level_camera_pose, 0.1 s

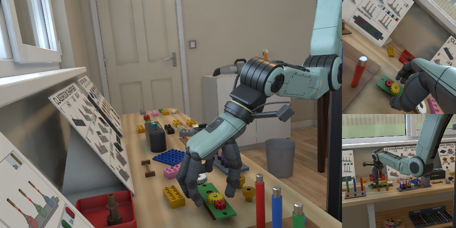R 62 286 511, -2 100 0, -98 -2 -21, 52, tips 20 21 149, 31 92 150, 8 92 150, -14 49 80. Base. Camera 325, -2 21 98, 100 9 0
R516572378498600500402498479052t500500500i500500500m500500500r500500500 B500500500

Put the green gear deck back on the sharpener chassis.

R516573378498600500402498479052r500500499
